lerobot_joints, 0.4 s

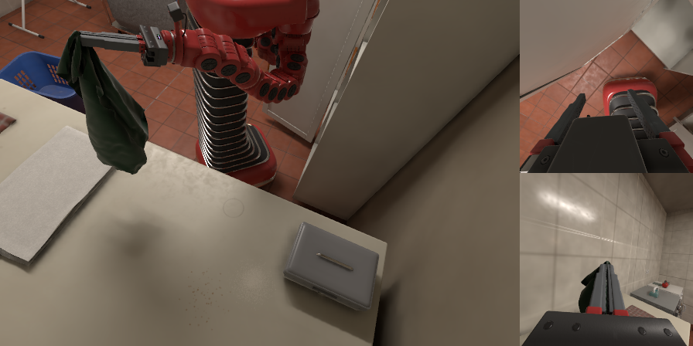R joints 105 32 25 13 -33 -13 -165, -529 -477 1410, -96 -4 28, -5 100 0, 2. L joints -6 4 -34 36 -88 -38 -50, 406 169 697, 0 0 -100, 0 -100 0, 80. Torso joints 568. Camera -451 -1032 1750, 29 45 -84, 92 -38 12
{"right_j1.pos": 104.6, "right_j2.pos": 32.2, "right_j3.pos": 25.1, "right_j4.pos": 12.5, "right_j5.pos": -32.9, "right_j6.pos": -13.2, "right_j7.pos": -165.1, "right_grip.pos": 2, "left_j1.pos": -5.5, "left_j2.pos": 4.3, "left_j3.pos": -34.2, "left_j4.pos": 35.8, "left_j5.pos": -87.8, "left_j6.pos": -38.3, "left_j7.pos": -49.7, "left_grip.pos": 100, "t1.pos": 568.3}

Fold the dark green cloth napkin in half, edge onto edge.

{"right_j1.pos": 104.6, "right_j2.pos": 32.2, "right_j3.pos": 25.0, "right_j4.pos": 12.5, "right_j5.pos": -33.0, "right_j6.pos": -13.2, "right_j7.pos": -165.0, "right_grip.pos": 4, "left_j1.pos": -5.5, "left_j2.pos": 4.3, "left_j3.pos": -34.2, "left_j4.pos": 35.8, "left_j5.pos": -87.8, "left_j6.pos": -38.3, "left_j7.pos": -49.7, "left_grip.pos": 100, "t1.pos": 568.3}
